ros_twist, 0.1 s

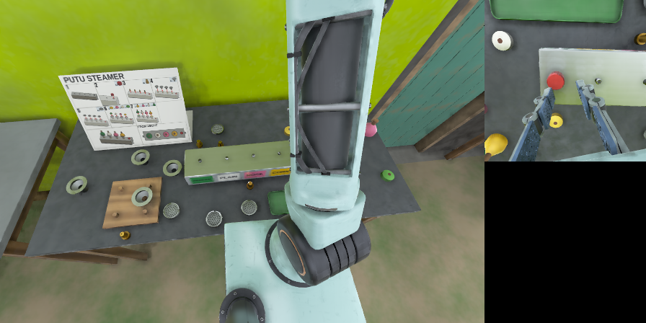R 388 -109 944, 1 0 -100, -32 95 0, 42. Base. Head -4 60. Camera -14 129 1531, 50 -4 -87, -8 -100 0

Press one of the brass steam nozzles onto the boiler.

twist: {linear: {x: 0.082, y: 0.239, z: 0.018}, angular: {x: 0.00, y: 0.03, z: 0.58}}
gripper: {position: 0.039}
cmd_vel: {linear: {x: 0.000, y: 0.000}, angular: {z: 0.00}}
head: {pan: 0.00, tilt: 0.00}
